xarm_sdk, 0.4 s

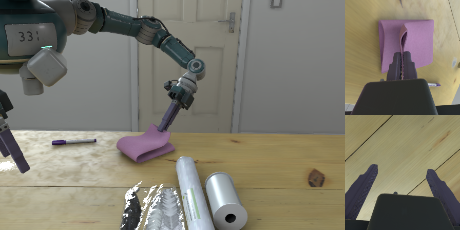R 313 -149 137, 1 31 -95, 100 -4 0, 80. L 262 318 56, 2 -70 -72, 2 -72 70, 3. Camera 960 -378 452, -65 69 -33, 72 69 2
right.set_servo_cartesian([313.3, -148.9, 136.9, -179.9, -17.8, 87.9])
right.set_gripper_position(849)
left.set_servo_cartesian([262.1, 318.4, 56.2, 135.9, 0.1, 1.9])
left.set_gripper_position(31)

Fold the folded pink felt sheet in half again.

right.set_servo_cartesian([313.1, -149.0, 136.7, -179.9, -17.8, 87.9])
left.set_servo_cartesian([263.8, 328.2, 34.5, 132.6, 0.1, 0.0])
left.set_gripper_position(36)
